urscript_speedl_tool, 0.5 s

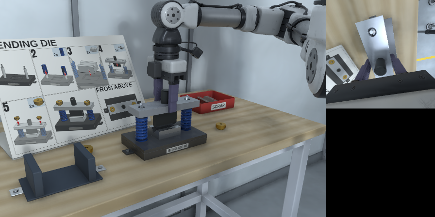R 11 229 747, 0 100 0, 56 0 -83, 54. Base. Camera 1061, 1 31 95, 100 -2 0

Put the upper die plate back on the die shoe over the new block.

speedl(in_tool([-0.001, 0.001, 0.022, 0.00, 0.00, 0.00]), a=5)
rq_move(158)
set_base([0.000, 0.000, 0.000])
